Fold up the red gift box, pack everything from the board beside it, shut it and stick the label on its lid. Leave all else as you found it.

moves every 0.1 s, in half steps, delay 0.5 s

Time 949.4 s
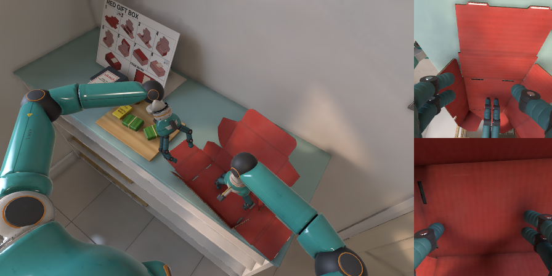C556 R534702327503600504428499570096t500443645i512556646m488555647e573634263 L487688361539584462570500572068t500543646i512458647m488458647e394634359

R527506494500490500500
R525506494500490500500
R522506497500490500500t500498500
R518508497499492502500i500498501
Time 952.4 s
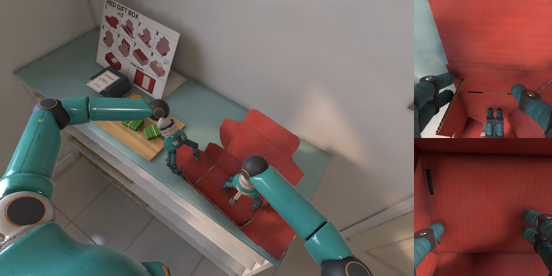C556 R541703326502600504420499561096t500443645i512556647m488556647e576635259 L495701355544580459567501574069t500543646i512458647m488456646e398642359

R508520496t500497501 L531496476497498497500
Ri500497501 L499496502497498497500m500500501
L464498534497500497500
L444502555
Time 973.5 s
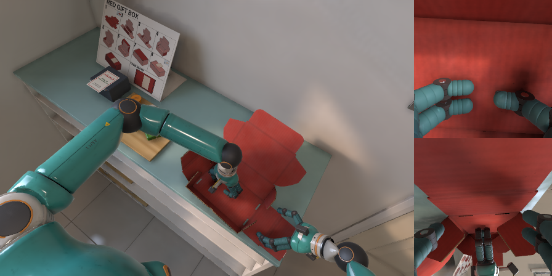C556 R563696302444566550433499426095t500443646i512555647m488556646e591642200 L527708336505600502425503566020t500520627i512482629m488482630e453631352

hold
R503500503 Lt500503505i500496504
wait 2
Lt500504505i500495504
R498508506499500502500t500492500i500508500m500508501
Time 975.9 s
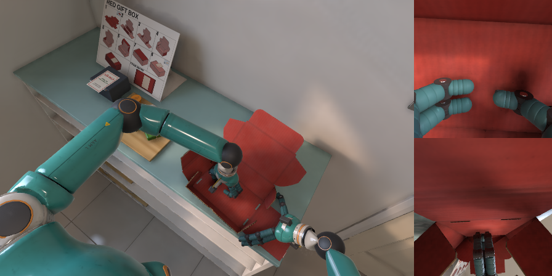C556 R555703310442563551434500425126t500398626i512603629m488603628e590649208 L527707336505600502425502566021t500520629i512482630m488480631e454631353

R501500503t500508507i500490506m500490506 Li500490505
R499498504t500512510i500486509m500486509 Li500490505
R499496504t500512510m500501499
R499496504t500504503i500489507
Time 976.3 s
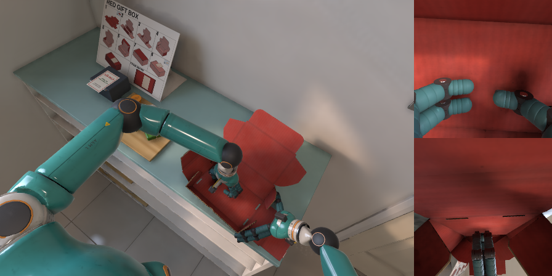C556 R551703313442563551434500425126t500398626i512603629m488603628e590649210 L527707336505600502425502566021t500520629i512482630m488481631e454631353

R497496503t500499499i500488508
R499496504t500497497i500487508
R499496504500500500500t500502501i500497501m500499500
R499496504t500514509i500494502m500492506
R499496504t500527513i500485505m500484511 Lt500508506
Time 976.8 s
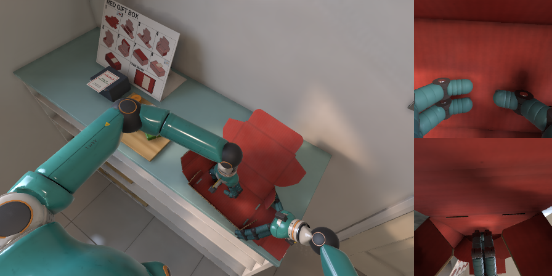C556 R551702313442563551434500425126t500407634i512591636m488596633e590649210 L527707336505600502425502566021t500520629i512481630m488481631e454631353

R496496505t500534514i500475508m500479513
R494498504t500527509i500474507m500482510 Lt500508505
R494498506t500528508i500464509m500475508
Rt500526507i500463509m500479506 Lt500507505
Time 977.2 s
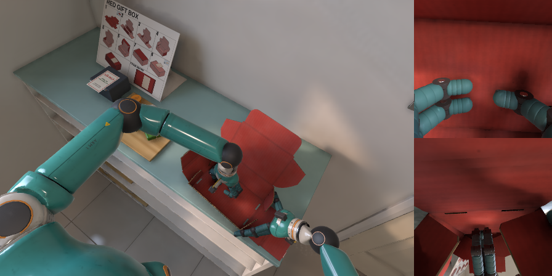C556 R551701313442563551434500425126t500406632i512582643m488602629e590649211 L527707336505600502425502566021t500520629i512481630m488481631e454631353

R494500506t500531507i500457506m500479506
Rt500527507i500468505m500486505 Lt500506505
Rt500519506i500475505m500492504
Rt500511504i500481504m500498501 Lt500505505
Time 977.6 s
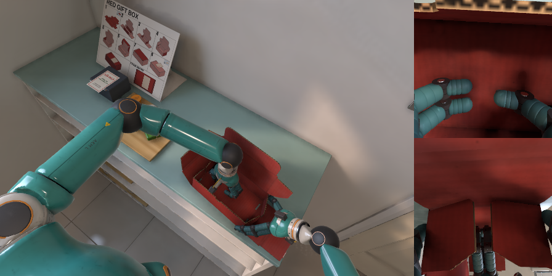C556 R551700313442563551434500425126t500429645i512575644m488581642e590648210 L527707336505600502425502566022t500520630i512481631m488481631e454631353

R496502507t500507503i500485504m500502500
R499500504t500505502i500488503m500504499 L496520501
R501500503t500504502i500489503m500505498 L496516501
Rt500503501i500491502m500504498 L496508501t500504504
Rt500504502i500489503m500501499 L497496501i500493504
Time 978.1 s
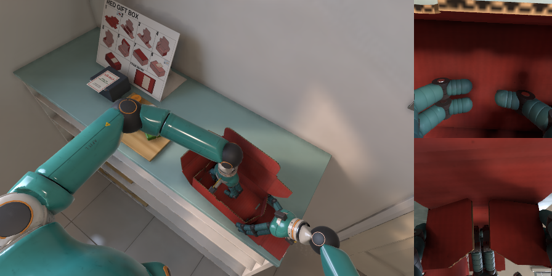C556 R550700313442563551434500425126t500427646i512573646m488573645e590648210 L527707336505600502425502566023t500521630i512480631m488481631e454631353

Rt500506502i500485504m500499500 L497482501
Ri500484504m500497501 L498460499t500502501i500497502
Rt500509503i500483504m500496501 L500436500t500498498i500504498
Rt500510504i500481505m500495502 L500442500t500496496i500507496
Rt500511504i500480505m500496502 L498472499i500507496
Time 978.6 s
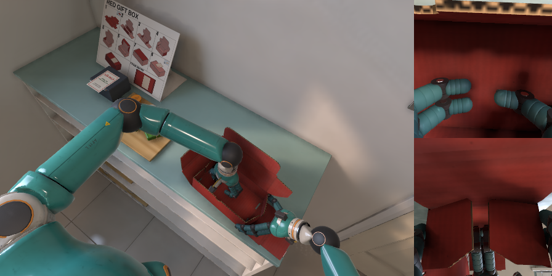C556 R551700313442563552434500425126t500424645i512573645m488579643e590648210 L527707337505600501425503566024t500521631i512478632m488481631e453630353

Rt500509503i500485504m500500501
Rt500507503i500489503m500503499
Rt500505502i500491503m500505498
Ri500492502m500505498
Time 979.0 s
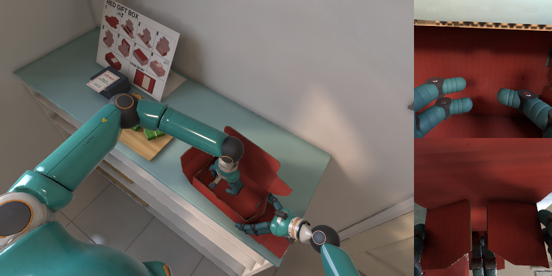C556 R551699314442563551434500425126t500423645i512572646m488577643e590648210 L526698337505600501425503566029t500524633i512474635m488481631e452626353

Rt500504502i500494502m500504498
R499504497t500506503i500489503m500501500 L499504497
Rt500507503i500488504m500499501
R499502497t500509503i500486503m500496501
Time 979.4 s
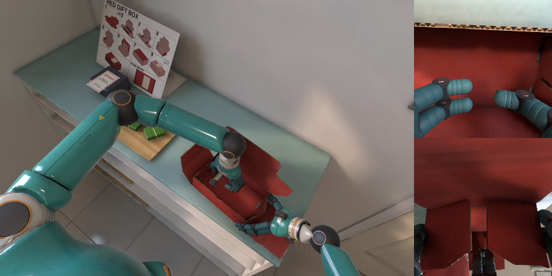C556 R551700313442563551434500425126t500423645i512572646m488576644e590648210 L526694337505600501425503566022t500521629i512481631m488481631e452624353

Ri500486503
Rt500508503
Ri500486504 L499494502t500505500i500495500m500494500
Rt500507503i500489504m500502500 L496464505500498500500t500511500i500488500m500488500e491472501
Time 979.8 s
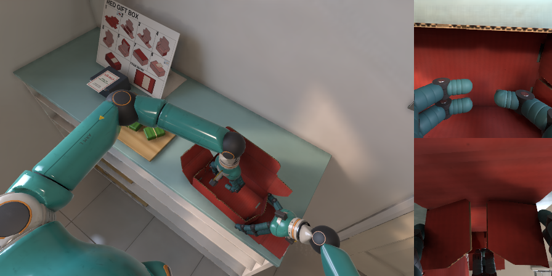C556 R551700313442563551434500425126t500423645i512572646m488580643e590648210 L526695336505600501425503566022t500521629i512481631m488481631e452624353

Rt500506503i500491503m500504499 L490432511i500489500
Rt500505502i500493502 L472418529t500507500
Ri500491502 L450424545499500497500
Rt500508503i500487503m500498501 L437432557491500489500
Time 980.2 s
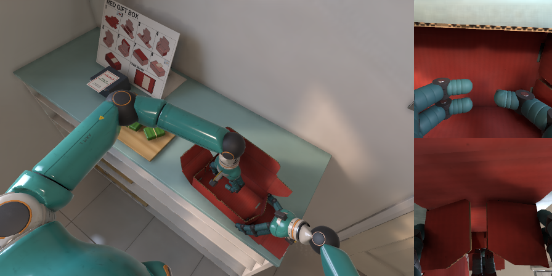C556 R550700313442563551434500425126t500423644i512571646m488576644e590648210 L526695336505600501425503566022t500521629i512481631m488481631e452624353

Rt500509503i500485503m500496501 L431446562482502479500
Ri500485504 L435464559472504470500e366508524
Rm500498501 L440478554468504462500
Ri500487503 L448488548468502458500
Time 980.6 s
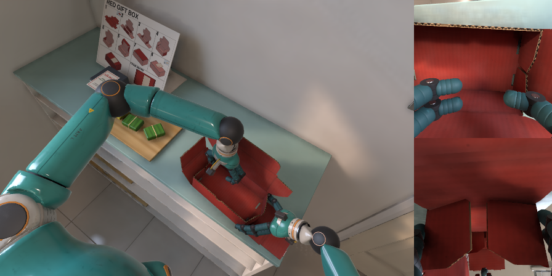C556 R551700313442563551434500425126t500423645i512572646m488579643e590648210 L522680341505600501425503566044t500531629i512470631m488470631e448617355

Rt500507503i500489503m500502499 L452496545466504457500
Rt500505502i500491502m500503498 L454502544466504457500
Ri500493502m500504498 L457512543468504458500
Rt500504502i500494502m500504499 L462540538472502463500
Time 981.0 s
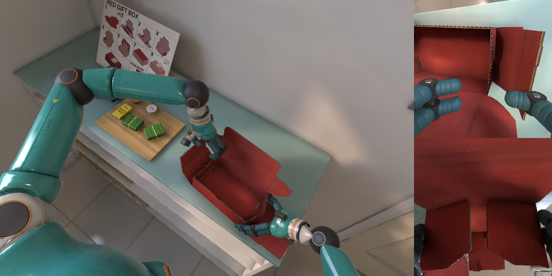C556 R550700313442563551434500425126t500423644i512571646m488576644e590648210 L509670352520597489427522565046t500532629i512469631m488469631e423615361

Rt500505502i500492502 L470572532478502472500e470560490
Rt500507503i500488503m500498501 L486596518487502483500e493558496
L498600508e507552498
Ri500489503 L502566501
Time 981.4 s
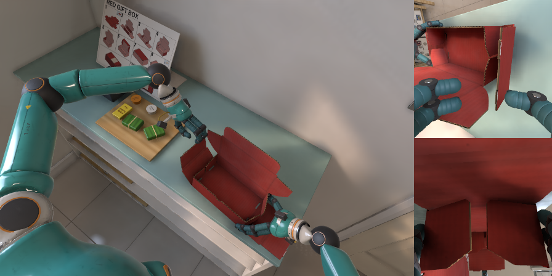C556 R550700313442563551434500425126t500423644i512572646m488578643e590648210 L498669362551577463445563555046t500532630i512469631m488469631e400624360

Ri500488504 L501522503
Rt500509503i500485504m500497501 L500504500
Ri500484504
Rt500510504i500483505m500496502
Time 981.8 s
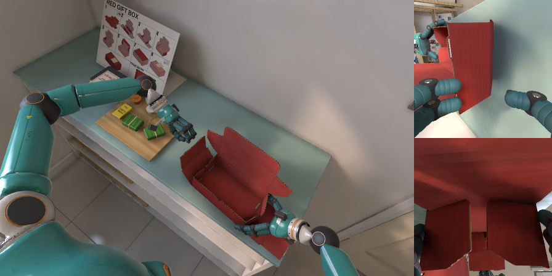C556 R550700313442563551434500425126t500423644i512572646m488581643e590648210 L493681368563562453458578546046t500532630i512469631m488469631e392636358

Rt500509504i500485504m500499501
Rt500507503i500488503m500502499 L500498500
Rt500506502i500490502m500504498
Rt500505502i500492502m500504498 L500498500
Ri500493502m500504498
